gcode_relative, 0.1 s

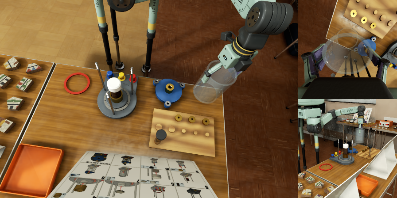R 528 398 962, 0 0 -100, 40 -92 0, 107. Base. Camera 883 134 1457, -43 4 -90, -8 99 8

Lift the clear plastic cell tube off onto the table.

G91 G1 X-0.9 Y1.6 Z-12.4 A0.0 B-0.3 C1.0 S101.3
